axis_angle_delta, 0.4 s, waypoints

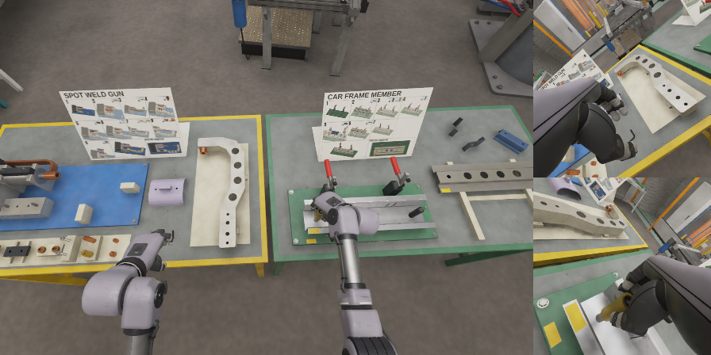R 502 -187 123, 2 0 -100, 84 54 2, 19, tips 15 28 124, 22 62 125, 5 62 126, -12 42 57, -28 39 52. L 341 281 262, 0 0 -100, -100 0 0, 44, tips 15 -17 124, 23 -76 125, 5 -76 125, -11 -40 66, -27 -37 59. Base. Head 0 64. Camera 222 0 985, 44 0 -90, 0 -100 0

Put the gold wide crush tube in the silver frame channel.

right position: 0.0 0.0 -1.0; gripper: 0.4; thumb: 0.1 0.7 -0.2; index: 0.0 -0.4 -0.1; middle: 0.0 -0.3 -0.1; ring: 0.0 0.0 0.0; little: 0.0 -0.1 0.1
left position: 0.0 0.0 0.0; gripper: 4.4; thumb: 0.0 0.0 0.0; middle: 0.0 0.0 0.0; ring: 0.0 0.0 0.0; little: 0.0 0.0 0.0
base: 0.0 0.0 0.0
head: 0.1 0.0
